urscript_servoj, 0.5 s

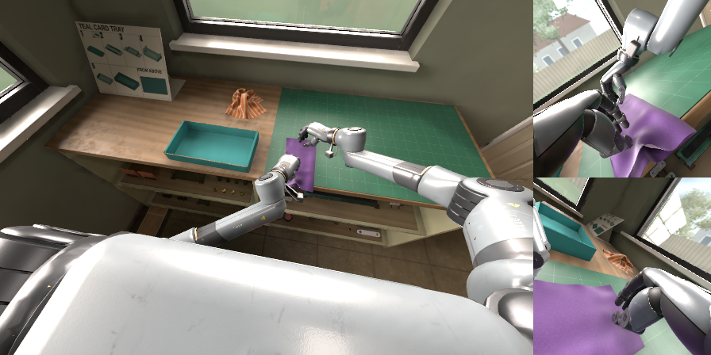R joints 53 44 -84 68 -5 13 80, 658 -57 825, 17 34 -92, 62 69 37, 9, tips 17 34 123, 25 59 125, 6 60 124, -14 60 121. L joints 3 19 -53 105 -31 -48 62, 497 -28 826, 34 -18 -92, -91 19 -37, 12, tips 17 -31 124, 25 -60 125, 6 -59 124, -14 -60 121. Torso joints 680. Base. Head 10 60. Camera 115 12 1417, 49 9 -87, 17 -98 0
servoj([0.9164, 0.7754, -1.4640, 1.1935, -0.0913, 0.2348, 1.3931]) # right
rq_move(230) # right
set_thumb([0.017, 0.034, 0.123]) # right
set_index([0.025, 0.059, 0.125]) # right
set_middle([0.006, 0.060, 0.124]) # right
set_ring([-0.014, 0.060, 0.121]) # right
servoj([0.0545, 0.3280, -0.9200, 1.8262, -0.5399, -0.8368, 1.0739]) # left
rq_move(222) # left
set_thumb([0.017, -0.031, 0.124]) # left
set_index([0.025, -0.060, 0.125]) # left
set_middle([0.006, -0.059, 0.124]) # left
set_ring([-0.014, -0.060, 0.121]) # left
set_torso([0.680])
set_base([0.000, 0.000, 0.0000])
set_head([0.1748, 1.0481])

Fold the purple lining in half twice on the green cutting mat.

servoj([0.9266, 0.7690, -1.4768, 1.1820, -0.0870, 0.2417, 1.4012]) # right
rq_move(227) # right
set_thumb([0.016, 0.033, 0.123]) # right
servoj([0.0516, 0.3250, -0.9235, 1.8173, -0.5431, -0.8341, 1.0773]) # left
rq_move(203) # left
set_thumb([0.017, -0.024, 0.126]) # left
set_index([0.024, -0.060, 0.125]) # left
set_middle([0.006, -0.060, 0.124]) # left
set_ring([-0.014, -0.059, 0.121]) # left
set_base([0.000, 0.000, -0.0003])
set_head([0.1722, 1.0464])
